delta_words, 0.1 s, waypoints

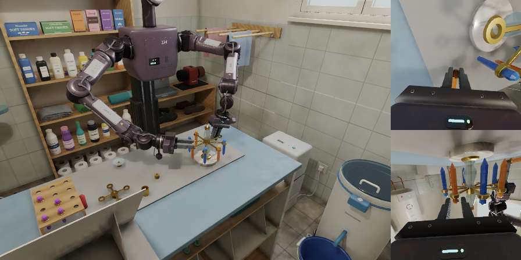R -14 574 887, 100 7 0, 1 0 100, 25. L 106 653 1072, -27 96 -11, -88 -30 -38, 14. Base. Camera 1521, 1 49 87, 100 -1 0

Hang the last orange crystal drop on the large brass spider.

R left 1 tipleft 1 L right 2 up 7 tipaway 0 close 7 B500499500
